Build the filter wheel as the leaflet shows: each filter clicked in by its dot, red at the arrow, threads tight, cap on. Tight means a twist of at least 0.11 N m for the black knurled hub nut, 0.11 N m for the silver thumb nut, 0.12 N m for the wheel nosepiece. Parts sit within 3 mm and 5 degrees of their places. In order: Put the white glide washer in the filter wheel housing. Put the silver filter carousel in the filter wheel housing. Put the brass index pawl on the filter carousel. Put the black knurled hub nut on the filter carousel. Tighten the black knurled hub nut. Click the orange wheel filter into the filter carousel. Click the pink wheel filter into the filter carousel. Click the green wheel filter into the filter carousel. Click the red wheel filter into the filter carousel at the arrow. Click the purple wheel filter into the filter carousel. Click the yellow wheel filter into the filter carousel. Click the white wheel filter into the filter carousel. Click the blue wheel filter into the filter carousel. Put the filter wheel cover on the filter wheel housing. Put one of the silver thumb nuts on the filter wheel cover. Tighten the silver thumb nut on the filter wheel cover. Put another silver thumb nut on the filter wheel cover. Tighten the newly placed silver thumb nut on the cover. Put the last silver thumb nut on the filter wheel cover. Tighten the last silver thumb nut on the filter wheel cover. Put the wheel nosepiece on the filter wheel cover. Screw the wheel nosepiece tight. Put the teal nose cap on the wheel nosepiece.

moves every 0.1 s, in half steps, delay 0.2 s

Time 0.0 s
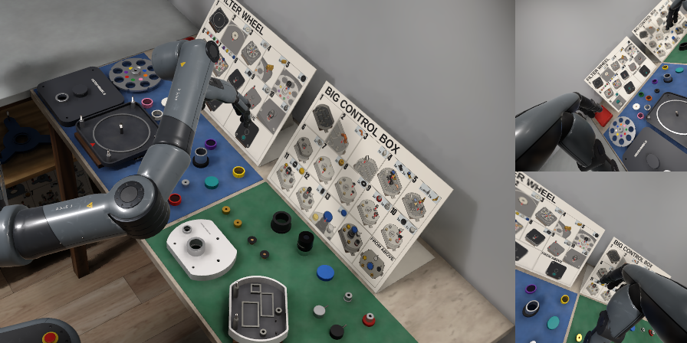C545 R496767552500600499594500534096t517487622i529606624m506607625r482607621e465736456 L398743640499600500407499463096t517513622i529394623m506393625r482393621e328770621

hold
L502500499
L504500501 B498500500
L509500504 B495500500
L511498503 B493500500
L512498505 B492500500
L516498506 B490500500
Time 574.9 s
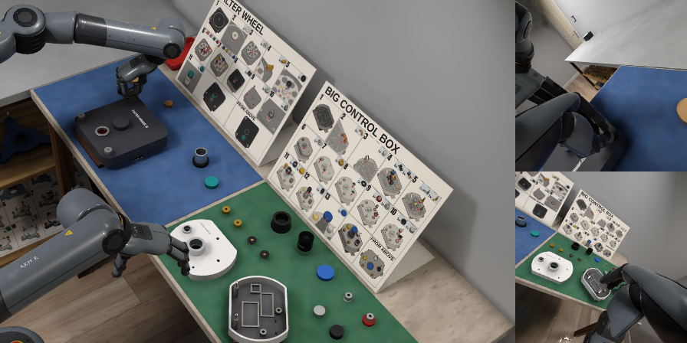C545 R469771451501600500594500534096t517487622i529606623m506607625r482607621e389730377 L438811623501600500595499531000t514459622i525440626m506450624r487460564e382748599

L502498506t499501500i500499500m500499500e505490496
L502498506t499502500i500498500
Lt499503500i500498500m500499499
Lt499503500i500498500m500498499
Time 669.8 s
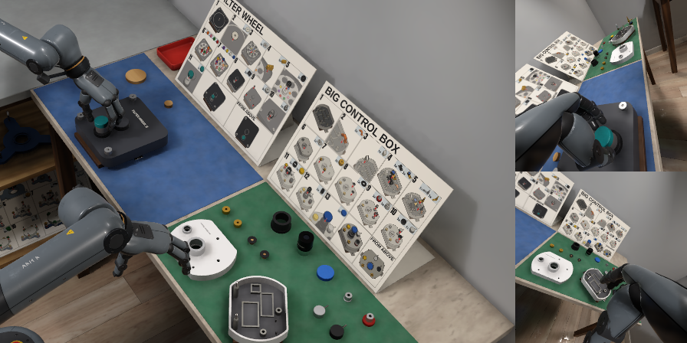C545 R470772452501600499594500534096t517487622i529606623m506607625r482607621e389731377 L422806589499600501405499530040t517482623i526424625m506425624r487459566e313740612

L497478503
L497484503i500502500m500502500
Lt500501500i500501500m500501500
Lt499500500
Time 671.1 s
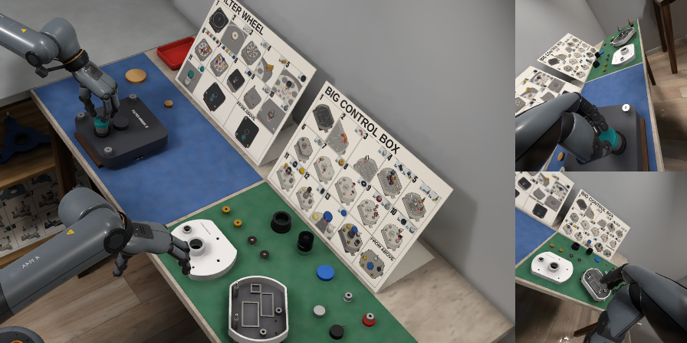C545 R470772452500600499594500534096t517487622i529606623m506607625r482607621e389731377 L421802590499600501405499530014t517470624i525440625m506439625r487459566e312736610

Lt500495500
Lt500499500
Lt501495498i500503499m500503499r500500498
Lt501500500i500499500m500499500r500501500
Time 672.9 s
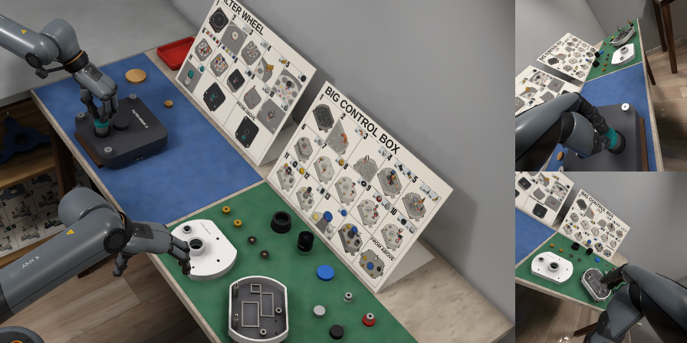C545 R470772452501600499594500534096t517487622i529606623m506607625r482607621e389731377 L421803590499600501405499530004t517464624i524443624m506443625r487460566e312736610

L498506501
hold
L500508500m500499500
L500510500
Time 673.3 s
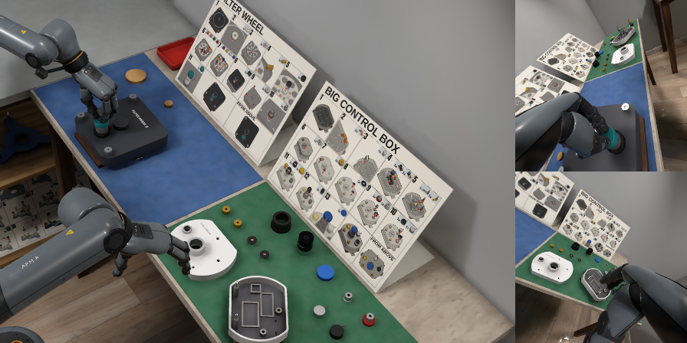C545 R470772451501600499594500534096t517487622i529606623m506607625r482607621e389731377 L421803590499600501405499530004t517464624i524443624m506443625r487460566e312736610

L498510501i500499501
L498512501t499499499
L498514501
L498514501
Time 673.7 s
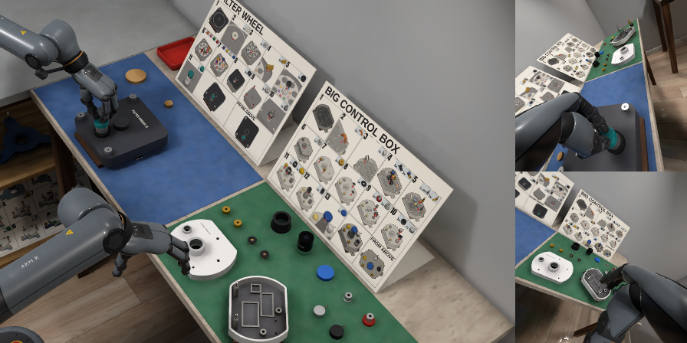C545 R469772451501600499594500534096t517487622i529606623m506607625r482607621e389731377 L421803590499600501405499530004t517464624i524444624m506444624r487460566e312737610

L498516501
L498518499i500498501
L501502502500500500500t500498500i500497501
hold
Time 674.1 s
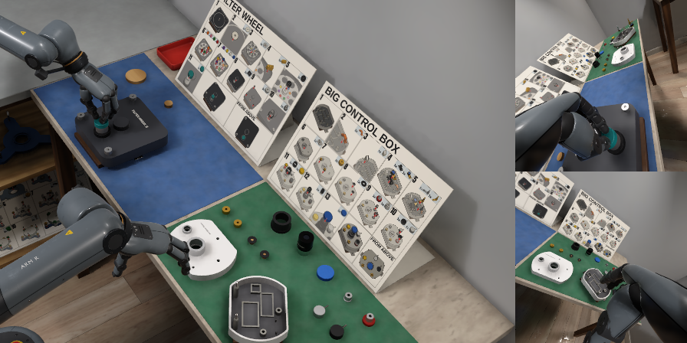C545 R469771451501600499594500534096t517487622i529606623m506607625r482607621e389731377 L421803590500600501405499530005t517465623i524444625m506443625r487460566e313737610

L500502500i500497500
hold
hold
Lt500501500
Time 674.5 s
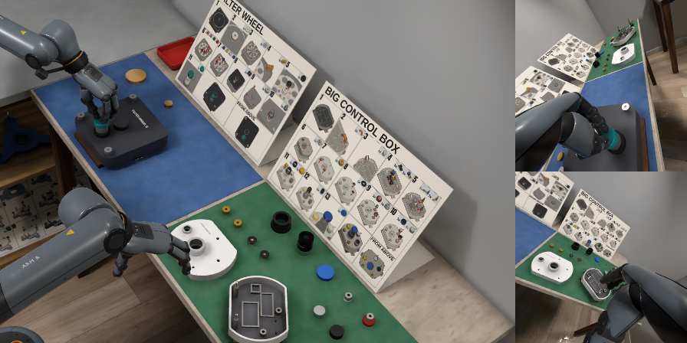C545 R470772452500600499594500534096t517487622i529606623m506607625r482607621e389731377 L421803590500600501405499530004t516463623i524442625m506443625r487460566e312736610

Lt501502500i500498500m500499500
L498496499t501503501
L498488499t501506501i500495501m500496500
L499478498500500500500i500497500m500497500
L498468501t500503500m500497500
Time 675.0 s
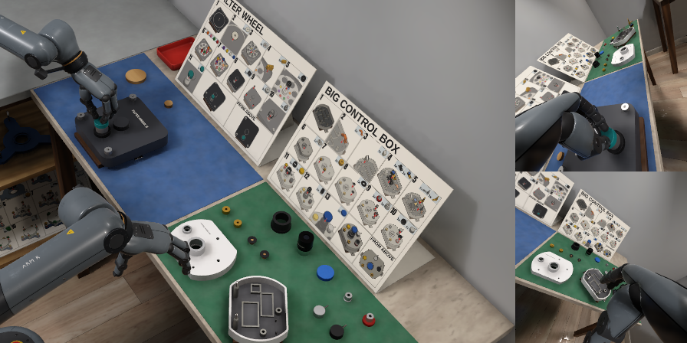C545 R470772452500600499594500534096t517487622i529606623m506607625r482607621e389731377 L421803590500600501405499530007t517465624i525440625m506442625r487460566e312735609

L497458503t500505500i500496500m500494500
L493452506t500502500i500498500m500497500
L484452517t500506500i501494500m500493500
L475458528t500502500i500498500m500498500
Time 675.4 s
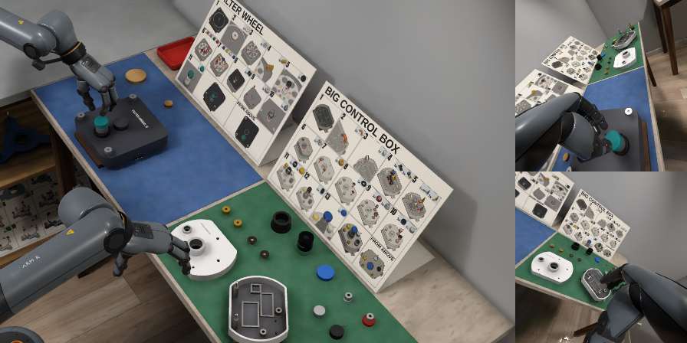C545 R470772452500600499594500534096t517487622i529606623m506607625r482607621e389731377 L421795590500600501405499530018t517470624i525436625m506436625r487460566e311730607

L468464536t500507500i501494500m500494500
L466468541t500502500i500498500m500499500
L465472545t500507500i501494500m500494500
L463476548t500502500i500499500m500499500
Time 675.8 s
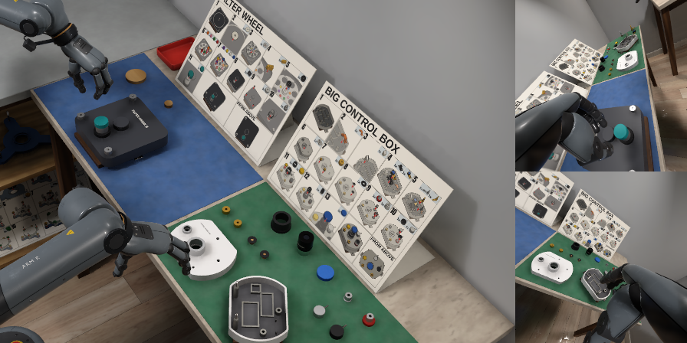C545 R470772451500600499594500534096t517487622i529606623m506607625r482607621e389731377 L415786596500600501404500530028t517475624i526431625m506431625r487460566e307721600

L463476548t500506500i501494500m500494500
L465474545t500501500i500499500m500499500
L466474543t500506500i501494500m500493500e479508493
L468478540t500502500i500499500m500498500e481514499
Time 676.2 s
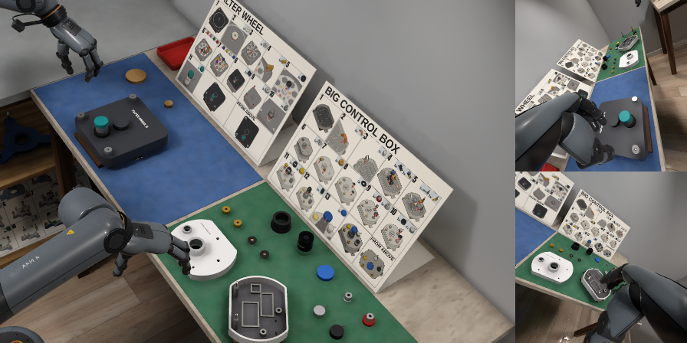C545 R470772452500600499594500534096t517487622i529606623m506607625r482607621e389731377 L407781606500600501405500530038t517480624i526426625m506426625r487460566e301717594

L472482535t500507500i501494500m500494500e485510498
L477486529t500502500i500498500m500499500e489508499
L481490522t500506500i501493500m500494500e492508500
L488492516t500502500i500498500m500498500e494508502
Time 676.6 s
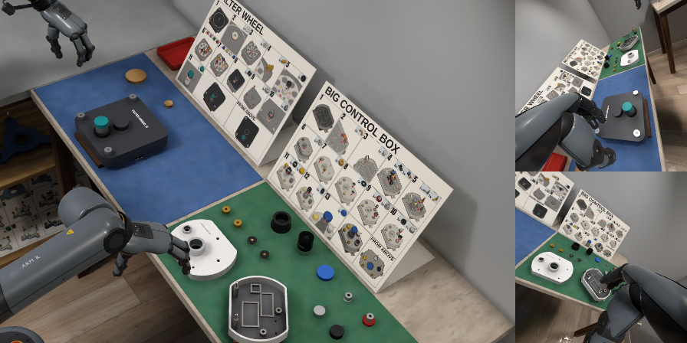C545 R470772452500600499594500534096t517487622i529606623m506607625r482607621e389731377 L400776614500600501405500530047t517485624i526422625m506421625r487460566e297719593

L491494513t500507500i501494500m500494500
L494496508t500511500i501490500m500490500
Lt500515500i501485500m500485500
Lt500517499i502484500m500483500
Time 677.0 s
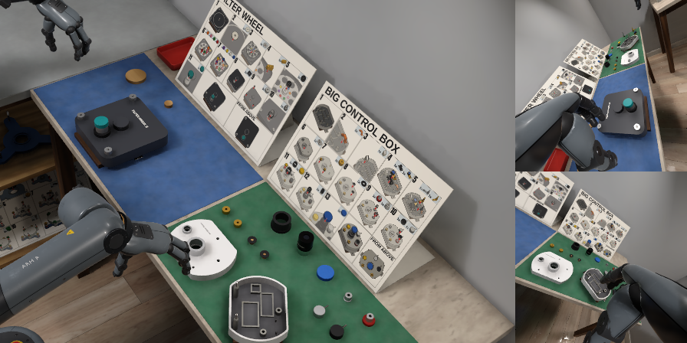C545 R470772452500600499594500534096t517487622i529606623m506607625r482607621e389731377 L398775618500600501405499530058t517491624i527416625m506416625r487460566e295721593

Lt500515498i501486499m500485500
L500500500
hold
hold
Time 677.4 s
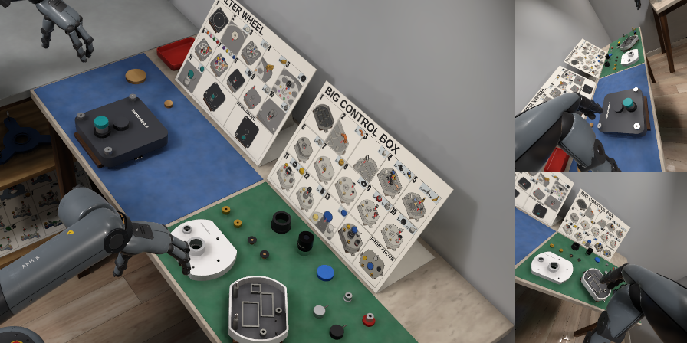C545 R470772452501600499594500534096t517487622i529606623m506607625r482607621e389731377 L398774618500600501405499530096t517511622i529396624m506396625r487460566e295721593

Li500499500
hold
hold
hold
hold
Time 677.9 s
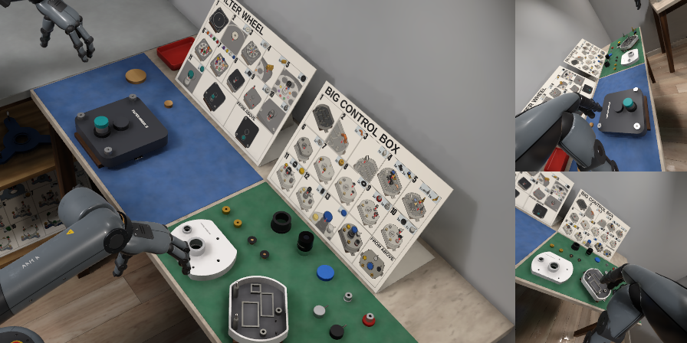C545 R470772452501600499594500534096t517487622i529606623m506607625r482607621e389731377 L398774618500600501405499530096t517513622i529393623m506394625r487460566e295721593

hold
hold
hold
hold
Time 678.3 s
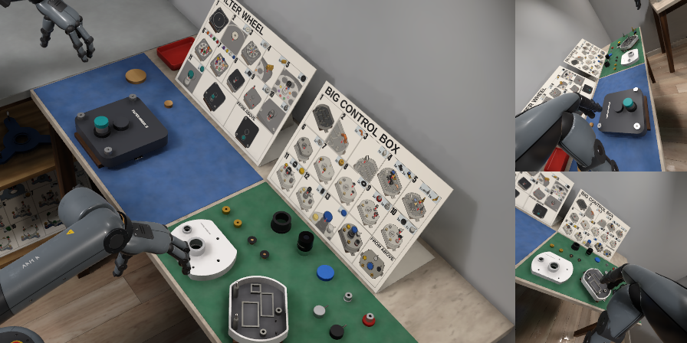C545 R470772452501600499594500534096t517487622i529606623m506607625r482607621e389731377 L398774618500600501405499530096t517513622i529394623m506394625r487460566e295721593

hold
hold
hold
hold
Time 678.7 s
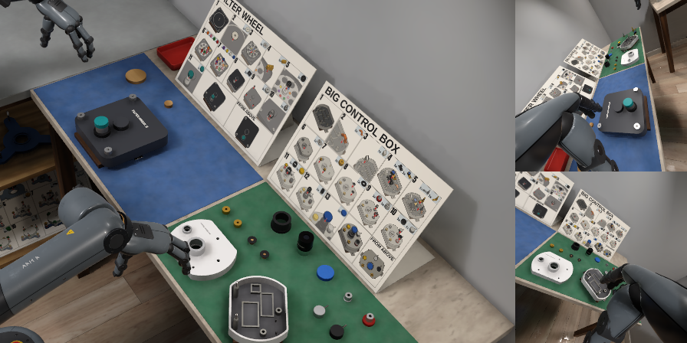C545 R470772452501600499594500534096t517487622i529606623m506607625r482607621e389731377 L398774618500600501405499530096t517513622i529394623m506394625r487460566e295721593

done
